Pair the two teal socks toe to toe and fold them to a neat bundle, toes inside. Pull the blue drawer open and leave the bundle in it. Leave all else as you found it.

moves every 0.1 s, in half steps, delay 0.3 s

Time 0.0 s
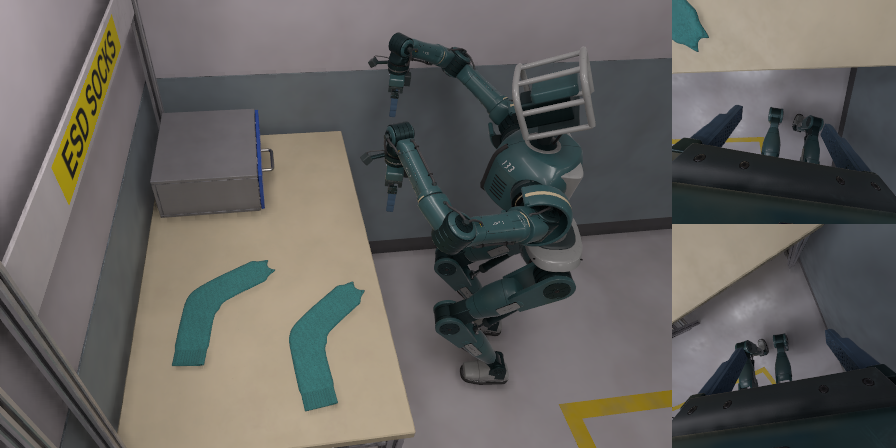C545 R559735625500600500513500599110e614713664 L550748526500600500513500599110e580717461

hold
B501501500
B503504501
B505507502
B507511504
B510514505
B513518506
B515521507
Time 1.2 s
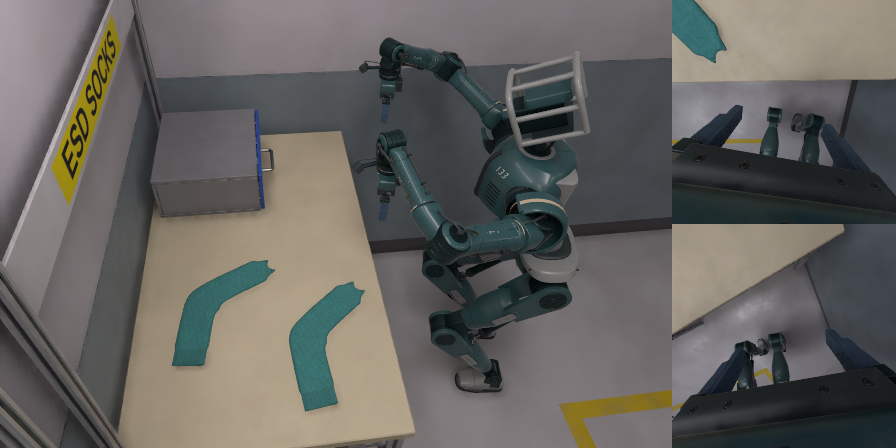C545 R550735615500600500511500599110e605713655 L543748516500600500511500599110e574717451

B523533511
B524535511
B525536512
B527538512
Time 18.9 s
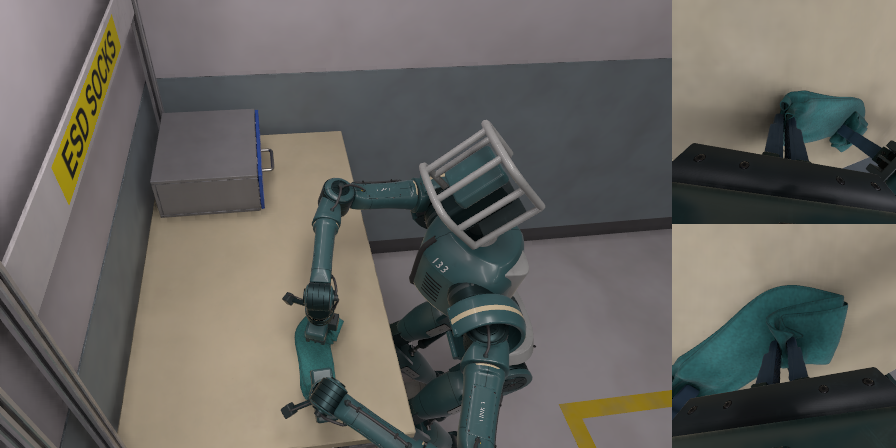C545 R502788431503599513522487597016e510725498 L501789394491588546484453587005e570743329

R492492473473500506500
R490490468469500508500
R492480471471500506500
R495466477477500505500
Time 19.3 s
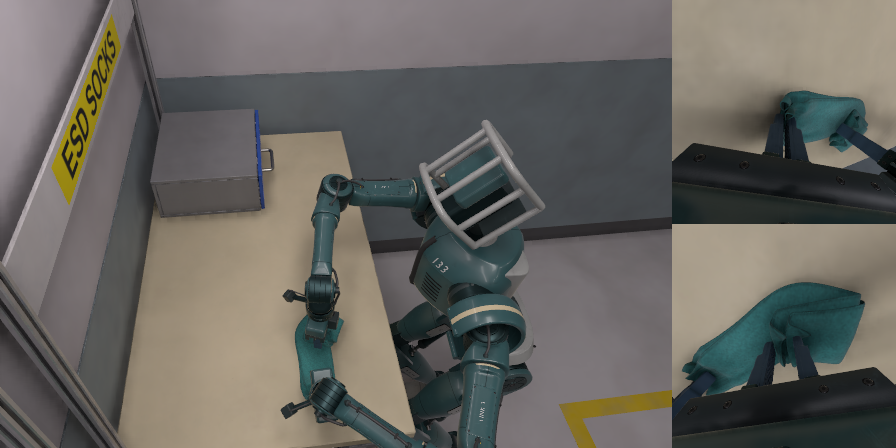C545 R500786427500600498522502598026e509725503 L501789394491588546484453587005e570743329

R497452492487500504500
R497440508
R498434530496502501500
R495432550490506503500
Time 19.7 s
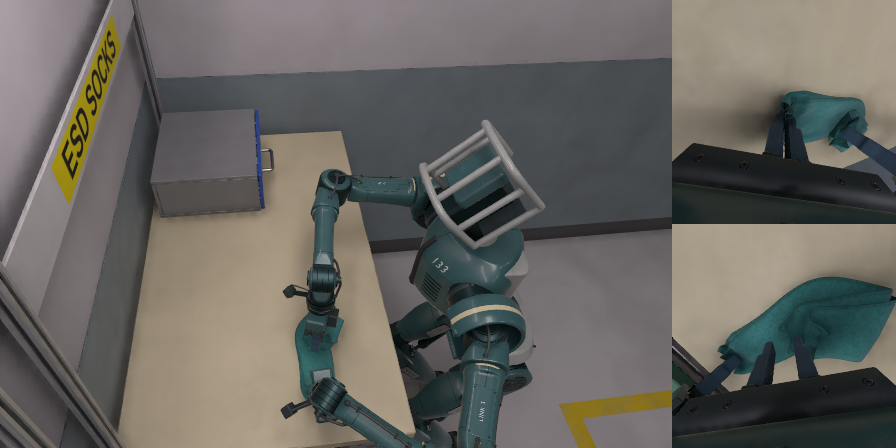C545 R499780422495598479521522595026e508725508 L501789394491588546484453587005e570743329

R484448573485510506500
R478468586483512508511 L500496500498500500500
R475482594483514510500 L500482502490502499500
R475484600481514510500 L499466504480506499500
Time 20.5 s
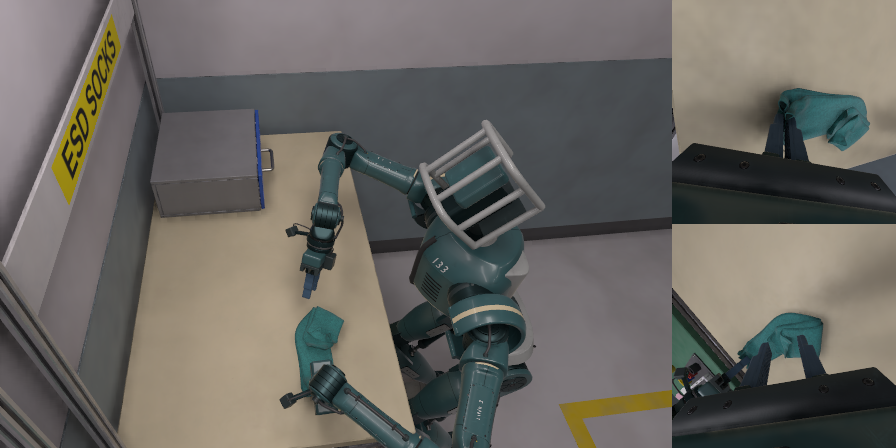C545 R493762451481590461530543585037e513721543 L501784394493593537487462592005e567742330

R475484600481512510500 L498454546466510499500e418456552
R473484597481514510500 L499460554464510499500
R473482597481514510500 L500468561464510499500
R473484599481514508500 L499476564466508501500e424448583
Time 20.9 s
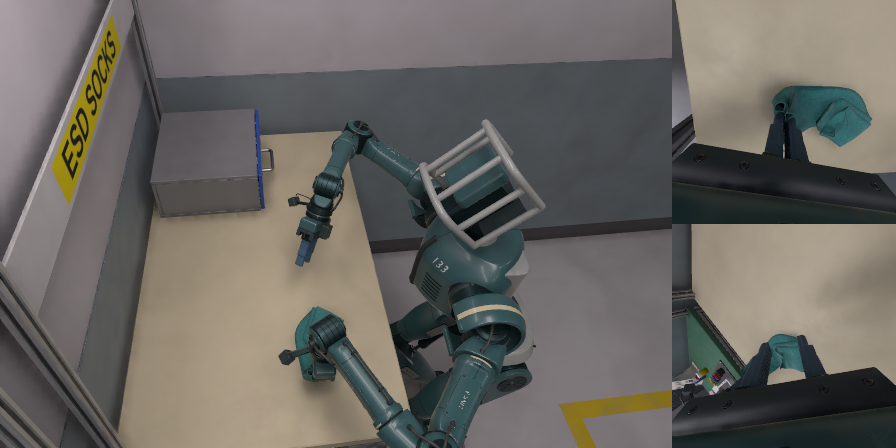C545 R487758473470582451535557574037e525726567 L501772402494599513493486599005e553736336

R472484601481514508500 L501486567466510501500e438432589
R472484601481514510500 L503494567466510501500e449424598
R475484594483512510500 L501504567466510499500e458428605
R477486586485512508500 L499512564466510499500e465434614
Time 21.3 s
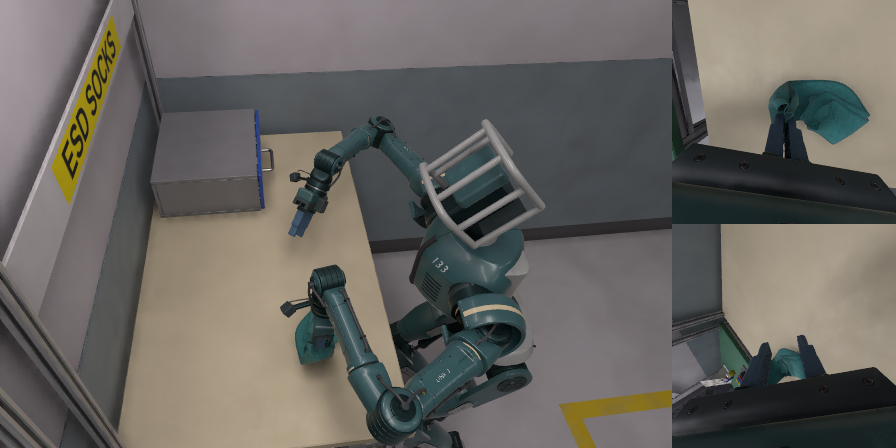C545 R481755495460572443538570561037e544733584 L501766416493599487500513599005e536725352

R481488570487510506500 L500520561466508501500e474444618
R487492553489508505500 L499528556467510502500e484456623
R492496529494504503500 L499538550468510500500e491468626
R497498510 L500544542466510499500e492490622
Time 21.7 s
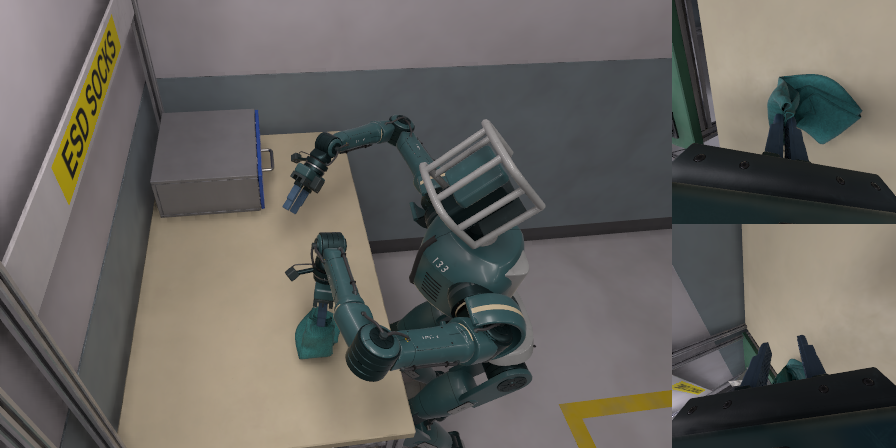C545 R476751515450561439538579548037e561736592 L501767430491592461507539592005e526710375

L500548532467510502500
L499550524469508502500
L500544514480506501500
L501536506
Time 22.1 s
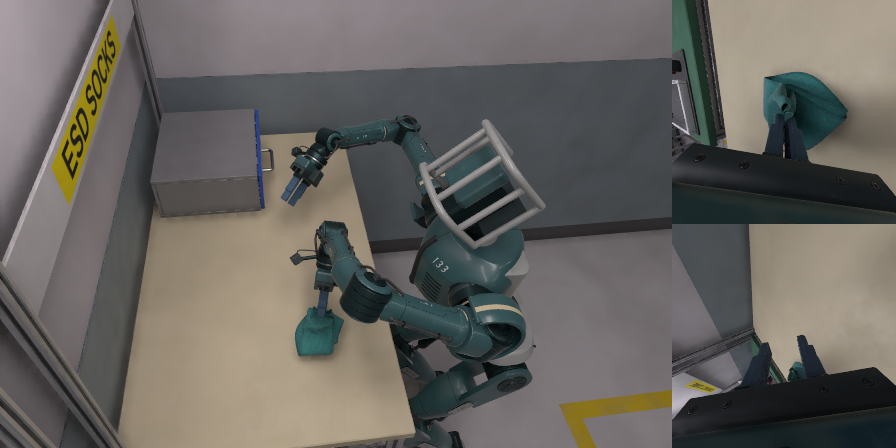C545 R475750520447557438537582544037e566737593 L501776440487579440513561578005e523703402

L500520502498502500500
L500508500
hold
hold
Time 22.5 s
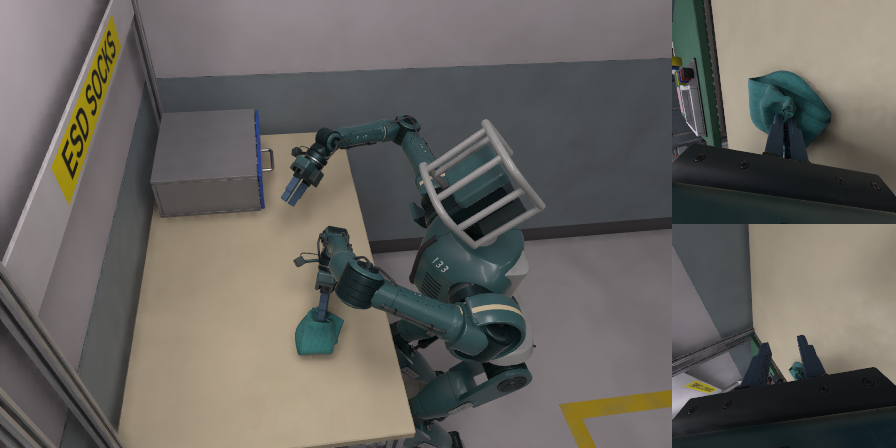C545 R475750520447558438538582544037e566737593 L501785443484571431515571569005e521710415

L501496494500498500515
L499490490500498500530
L497486490
L499482494500500500522
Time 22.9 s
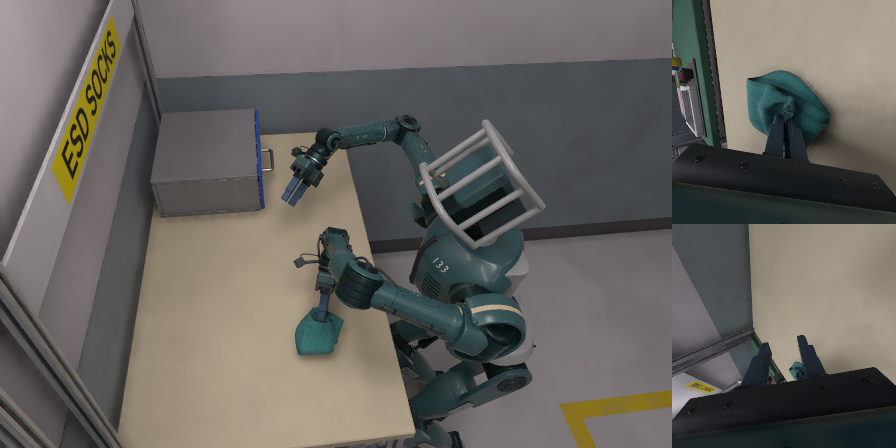C545 R475750520447558438537582544037e566737593 L501785443484571431515571569006e521710415

L501476504
L504472517
L504466529
L505460535e514478528
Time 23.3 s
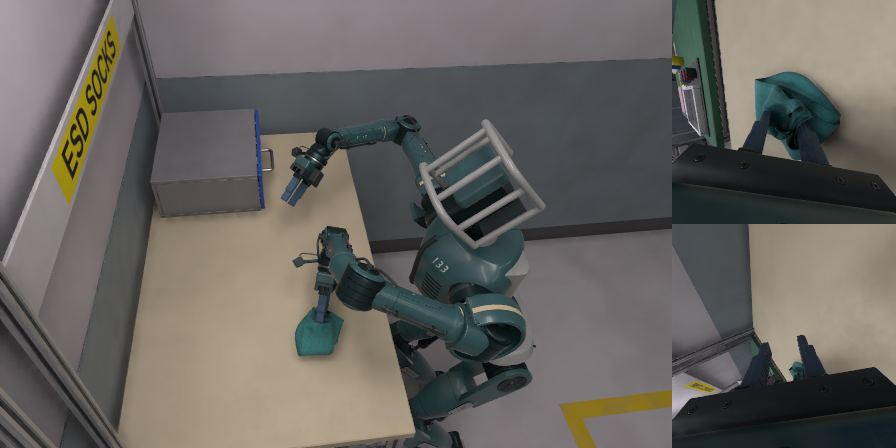C545 R475750520447558438537582544037e566737593 L501782441485571431515571569042e521709413

L505444535e528458534
L506432531500498500500e533452527
L502452512508488503500e518470502
L499484492513474508500e503488478
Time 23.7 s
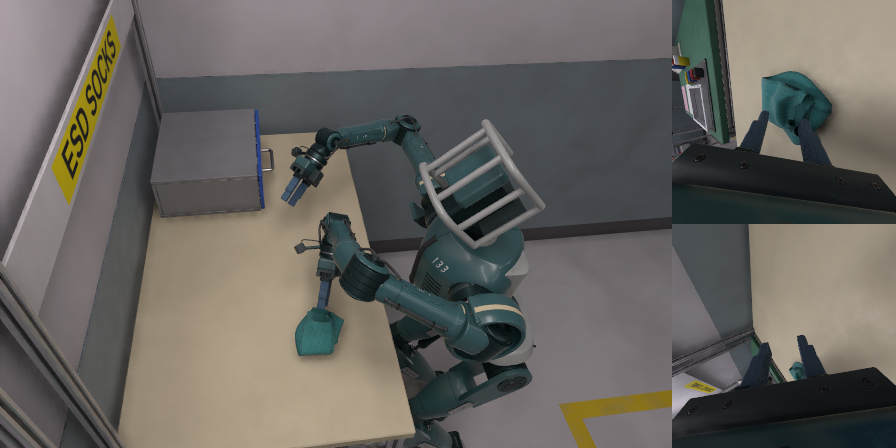C545 R475750520447558438538582544037e566737593 L502774447485571431515571569042e523705417

L496500481515468510500
L496500481515468510500
L496500483517466510500
L496500483517466510540
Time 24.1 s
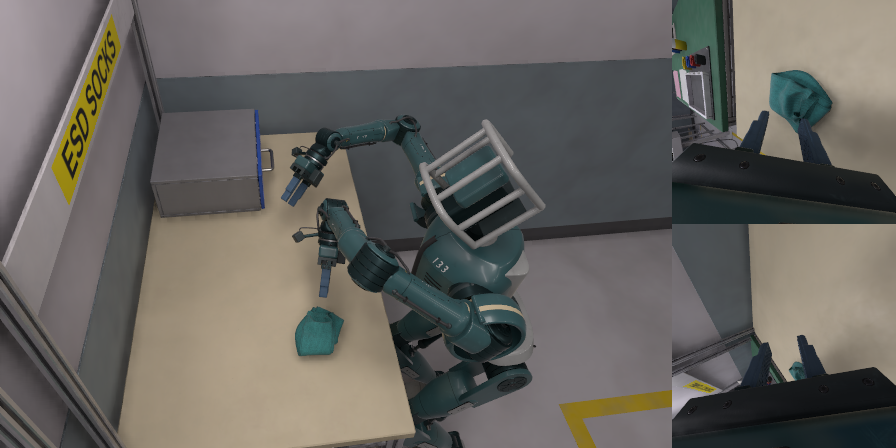C545 R475750520447558438538582544037e566737593 L502766449491575434503566575042e527698418

L496500483517468510540
L498500484515468510540
L498500484515468510540
L496502483517468510540e507490461
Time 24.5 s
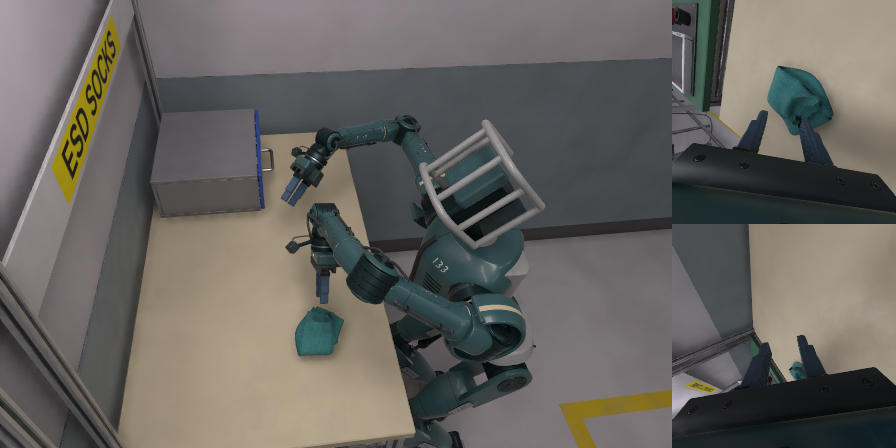C545 R475750520447558438537582544037e566737593 L501765445500582443479556580050e526698410

L496502481517468510538
L498504484515468510500
L496506483515468510500
L496506483517468510500
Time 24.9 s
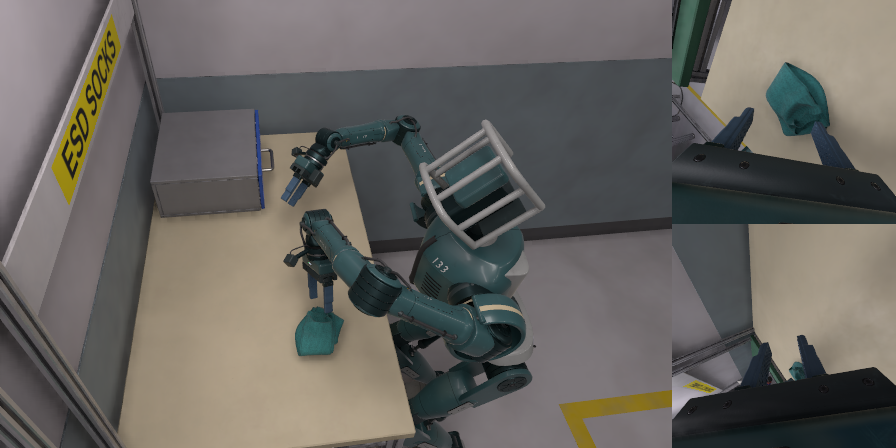C545 R475750520447558438538582544037e566737593 L501766441506589454455543578086e527696402

L496508485517468510500
L496510487517468510500
L497514492517468510500
L499514492517468510500e513496465
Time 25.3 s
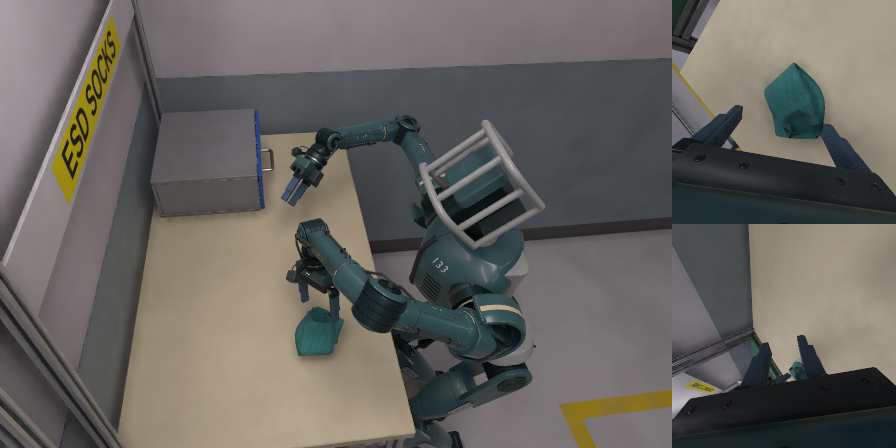C545 R475750520447558438537582544037e566737593 L500767438509594467434530569110e528696392

L499514494515468510500
L499514496515468510500
L498518498517468510500
L498518498517468510500
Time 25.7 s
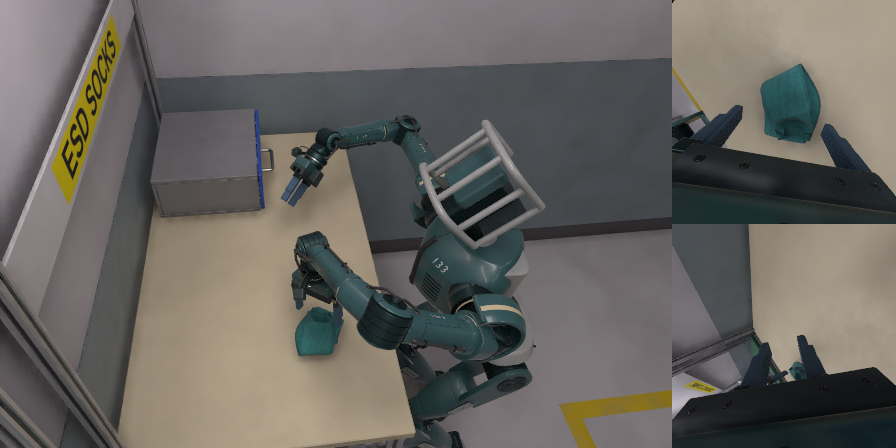C545 R475750520447558438537582544037e566737593 L499770435508598481417516553110e531696383

L500516498515468510500
L500514500515470510500
L500508500511482506500
L500502500504494501500
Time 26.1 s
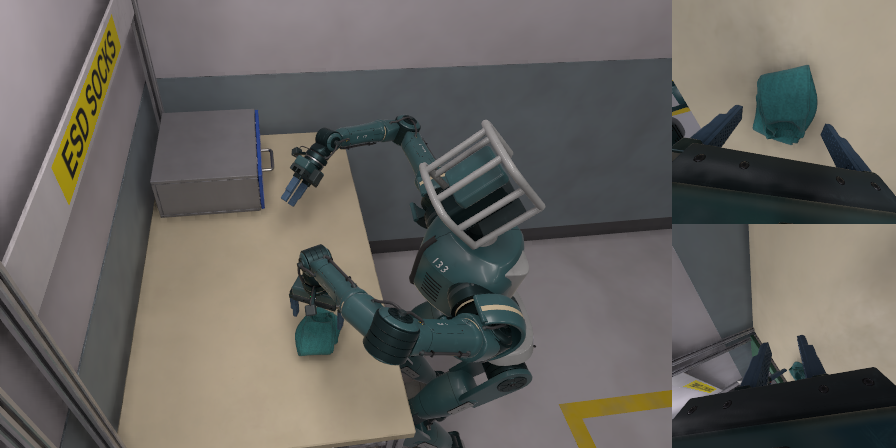C545 R475750520447558438537582544037e566737593 L499773435503600495405505532110e533696376

hold
hold
L498520500500506500500
L496540501500510500500
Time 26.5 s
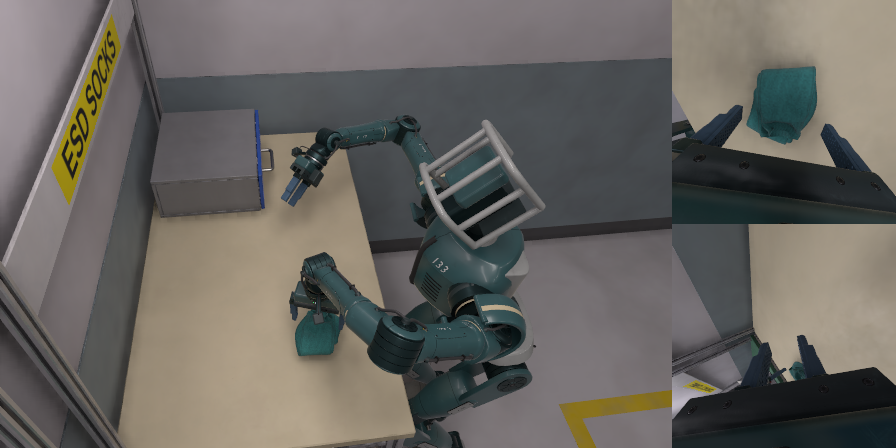C545 R475750520447558438538582544037e566737593 L499775435500600501402500521110e535697372

L494554503498512500500e480518513
L493558505498512500500e480518517
L495552505500510502500
L498540502500506502484
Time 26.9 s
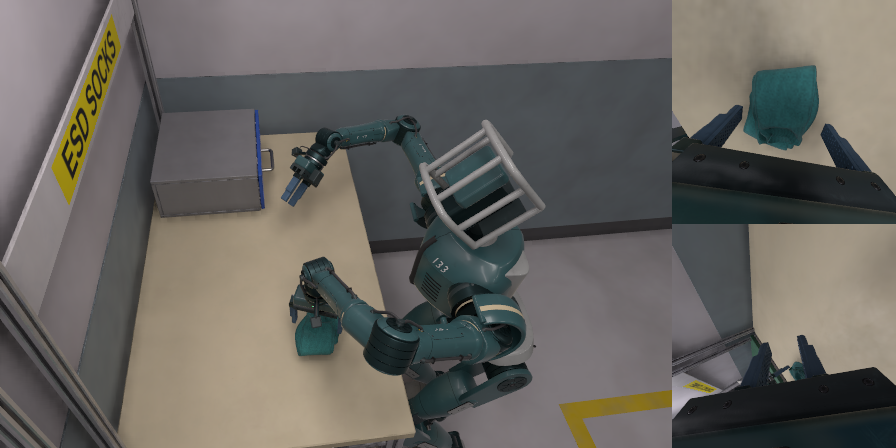C545 R475750520447558438538582544037e566737593 L499781435500600501403500526110e533699373

L500520500500502500500
L500504500500500500470
hold
L498504500500500500490
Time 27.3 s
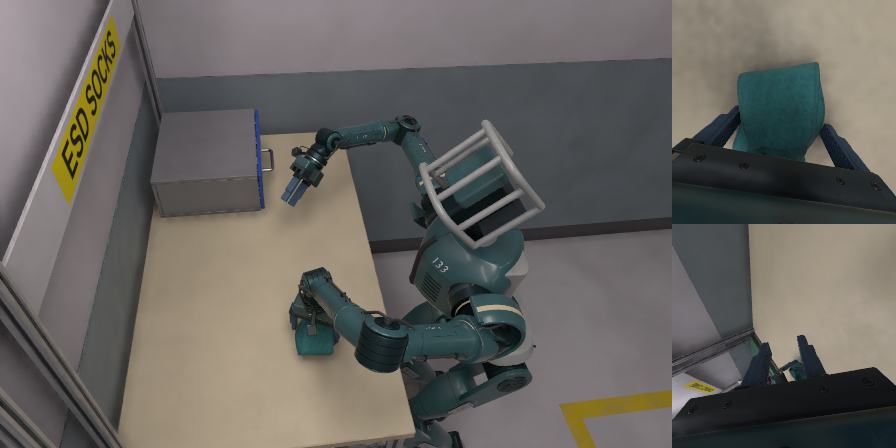C545 R475750520447558438538582544037e566737593 L498790436500600500405500532104e529703376

L500502500500500500490
L500502500500500502490
L500502500502500502490
L498502500502500500490
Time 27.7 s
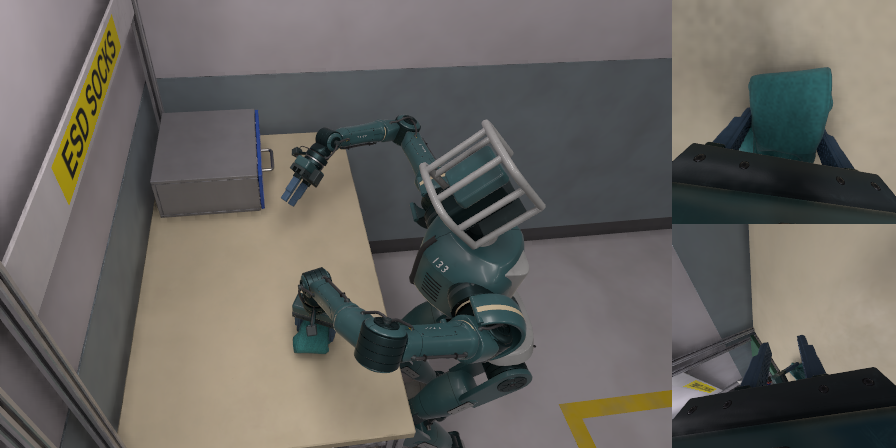C545 R475750520447558438537582544037e566737593 L498790436501600499405501532080e529703376

L498502500500500500490
L500500500500500502490
L500500500500500502490
L498502500500500500490
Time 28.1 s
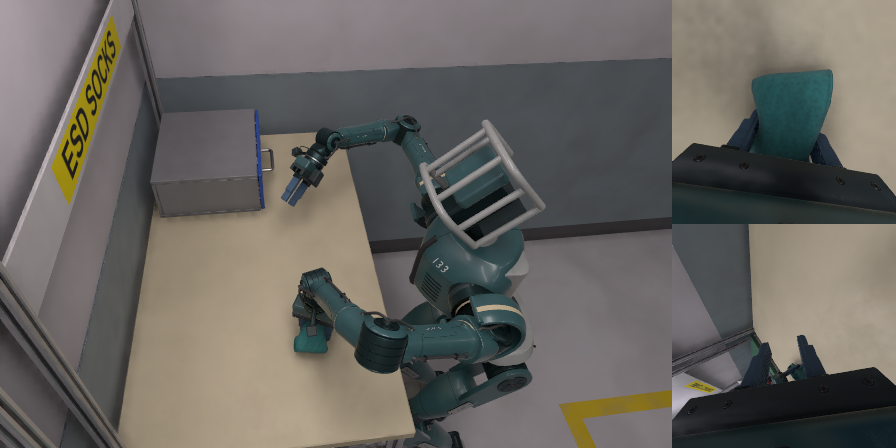C545 R475750520447558438537582544037e566737593 L498790436500600500405501532057e529703375

L500502500500500500490
L500502500500500500490
L500502500500500500490
L500504500500500500490
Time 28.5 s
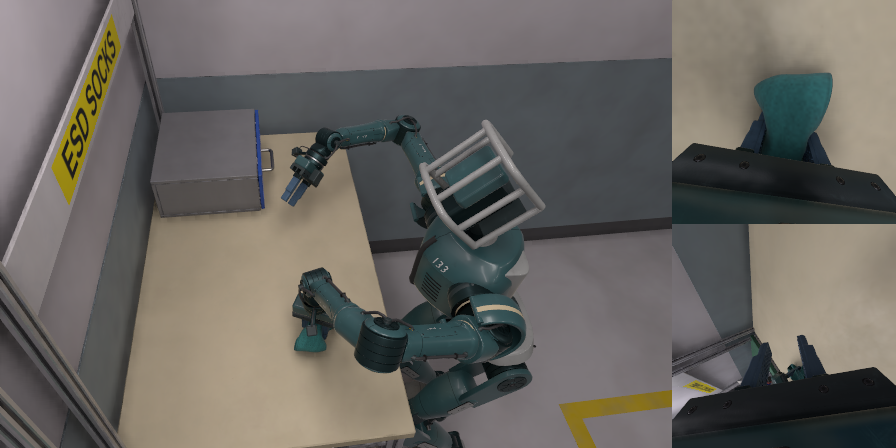C545 R475750520447558438537582544037e566737593 L498790436500600499405500532037e529703376

L500504500500500500490
L500502500500500500490
hold
hold
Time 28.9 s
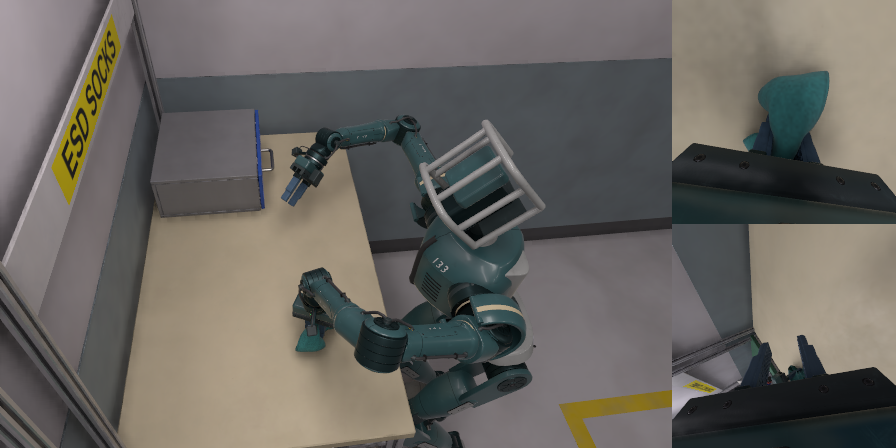C545 R475750520447558438537582544037e566737593 L498790436500600499405500532021e529703376

hold
L500486500500500500493
L498466500500500500504
L500446500
L502432498
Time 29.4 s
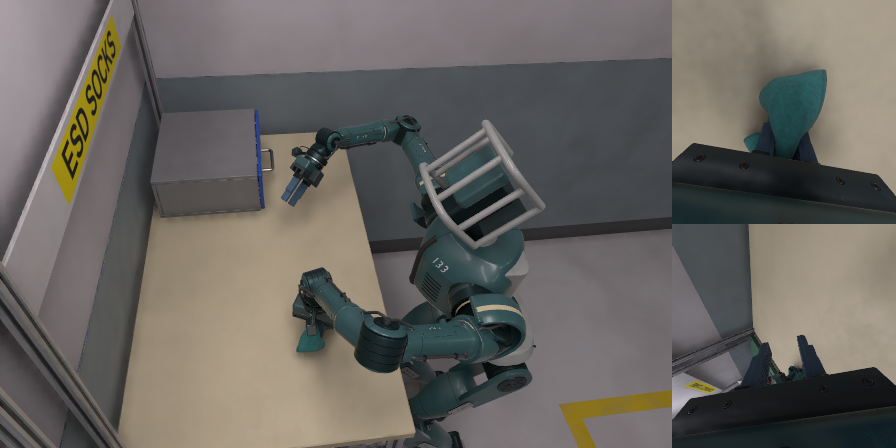C545 R475750520447558438537582544037e566737593 L498790436500600499405500532019e529703376

L499420494e526468489
L494412487e530466488
L491410475e533472480
L489414462e534478474
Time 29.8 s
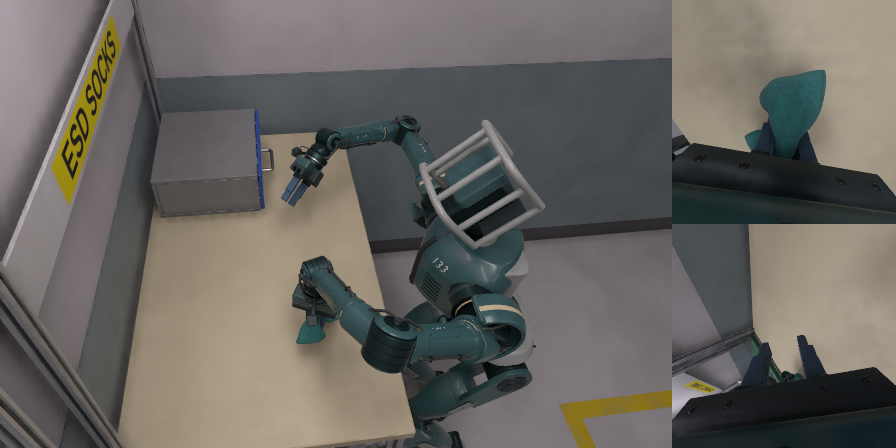C545 R475750520447558438537582544037e566737593 L498778435500600500405500532019e532699374

L486422450
L486434440
L483444429
L481448427500500500500
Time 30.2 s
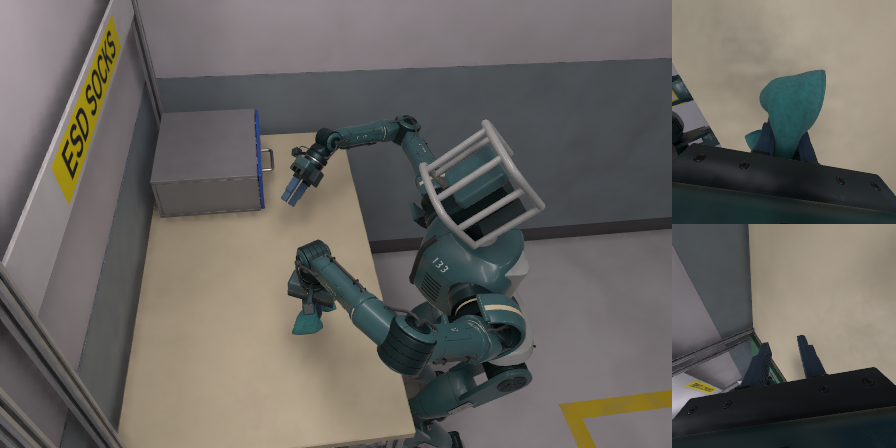C545 R475750520447558438537582544037e566737593 L496758429500600500405500532019e539693370

L481452429
L482460437e521498481
L485466448e518496488
L492472457e511498489
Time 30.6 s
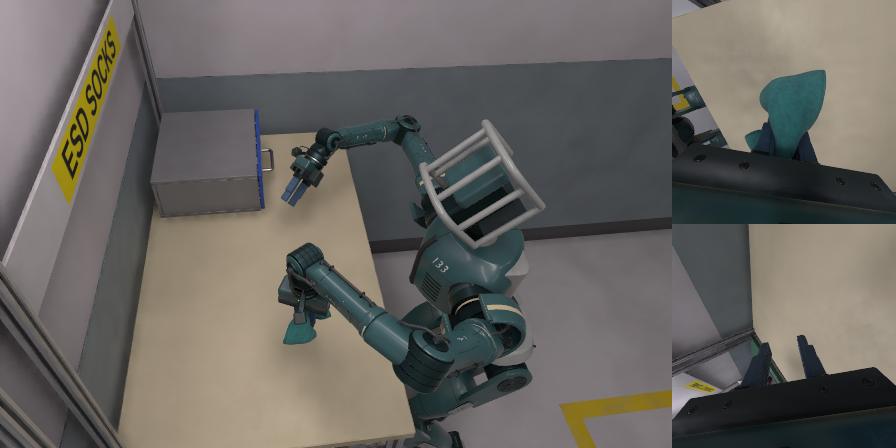C545 R475750520447558438537582544037e566737593 L492746414500600500405500532019e545693362

L495484475
hold
hold
hold
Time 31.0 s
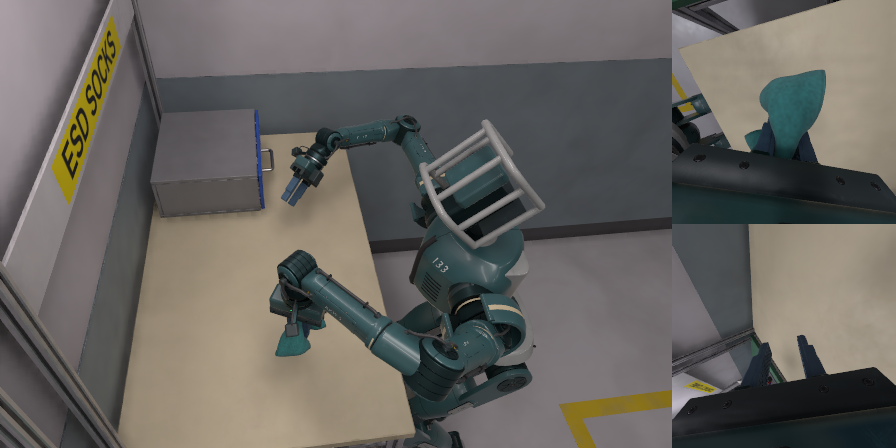C545 R475750520447558438537582544037e566737593 L489739403500600500405500532019e549693358

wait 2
B500499498
B501495493
B502491485
L500500502 B502486476
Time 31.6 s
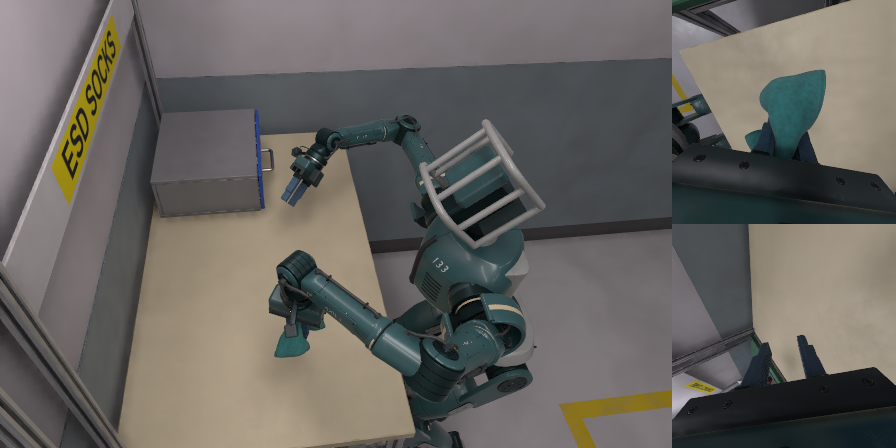C545 R475750520447558438538582544037e566737593 L489739403500600500405500532019e549693358

B503481469
B504477462
B505473456
B505470451
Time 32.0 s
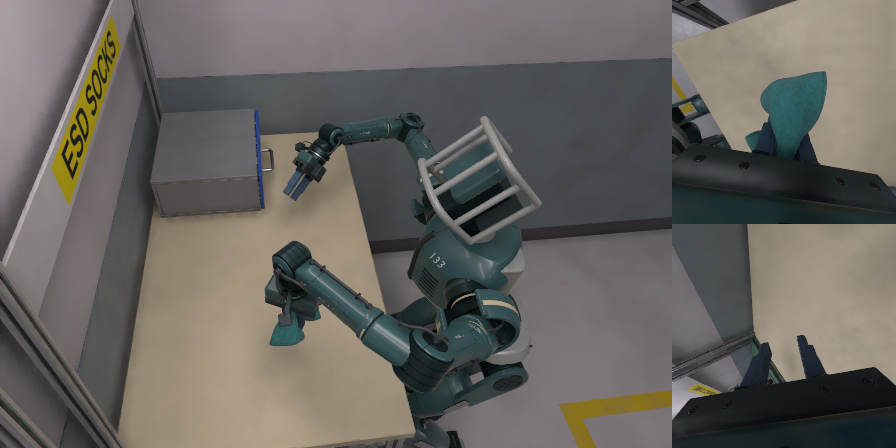C545 R477750529444558440539582542037e571737598 L486739411500600500407500536019e544693364

B505468447
B505466442
B505464439
B505463439
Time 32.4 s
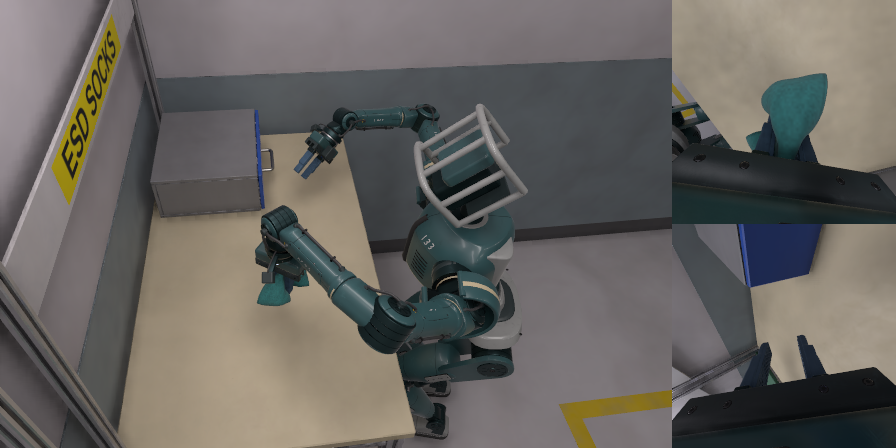C545 R484750556437558448544582537037e586737612 L478739438500600500412500547019e529693383

B505463438
B505463438
B506464441
B506466444
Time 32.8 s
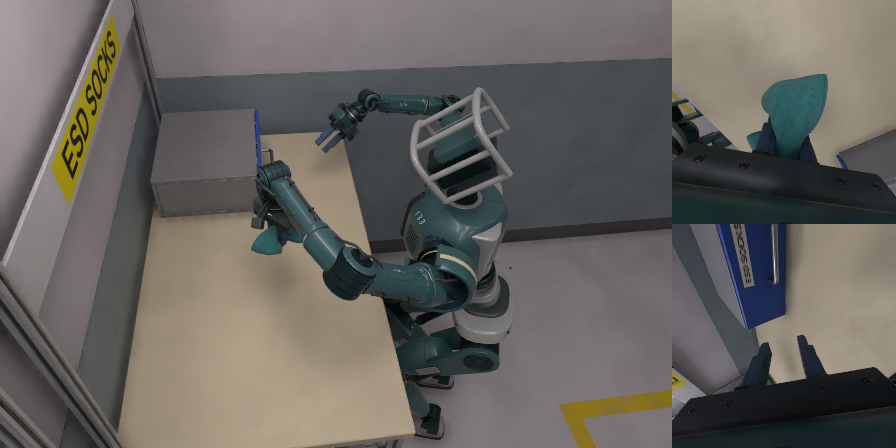C545 R500750591429558460550582528037e611737627 L473739476500600500422500563019e513693413

B505468446
B504471451
B504474457
B504478464
